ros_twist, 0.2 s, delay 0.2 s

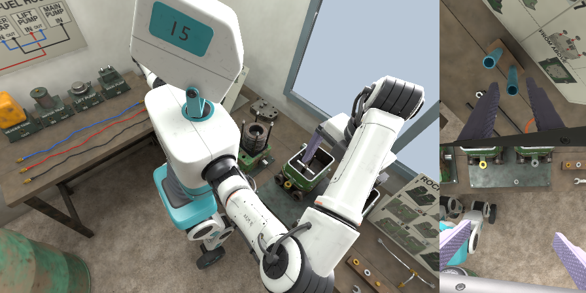R 247 -365 536, 0 0 -100, 0 -100 0, 128. L 335 529 156, 0 0 -100, 94 -34 0, 42. Base. Camera -118 -462 1036, 29 51 -81, 87 -49 1

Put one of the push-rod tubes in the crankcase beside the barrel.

right_twist: {linear: {x: 0.000, y: 0.000, z: 0.000}, angular: {x: 0.00, y: 0.00, z: 0.00}}
right_gripper: {position: 0.128}
left_twist: {linear: {x: 0.000, y: 0.000, z: -0.003}, angular: {x: 0.00, y: 0.00, z: 0.00}}
left_gripper: {position: 0.042}
cmd_vel: {linear: {x: 0.000, y: 0.000}, angular: {z: 0.00}}
